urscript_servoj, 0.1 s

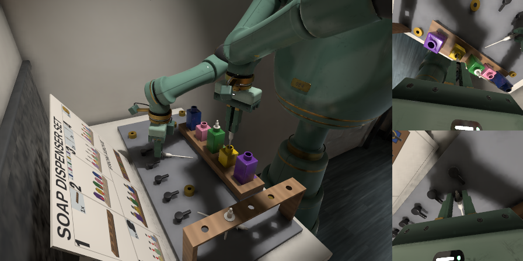R joints 33 5 -24 57 43 -99 78, 501 -187 38, 6 -4 -100, -50 -86 0, 23. L joints 88 1 -118 95 -117 74 -84, 337 -33 175, -1 0 -100, 34 -94 -1, 8. Torso joints 521. Base. Camera 687 368 493, -42 -73 -54, -88 48 4
servoj([0.5688, 0.0830, -0.4204, 0.9965, 0.7482, -1.7198, 1.3642]) # right
rq_move(202) # right
servoj([1.5343, 0.0181, -2.0614, 1.6659, -2.0398, 1.2852, -1.4622]) # left
rq_move(235) # left
set_torso([0.521])
set_base([0.000, 0.000, 0.0000])

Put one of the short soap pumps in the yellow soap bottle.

servoj([0.5771, 0.0802, -0.4318, 0.9536, 0.7337, -1.6705, 1.3433]) # right
servoj([1.4949, 0.0039, -2.0865, 1.6335, -2.0686, 1.2590, -1.4469]) # left
rq_move(255) # left
set_base([0.000, 0.000, -0.0003])
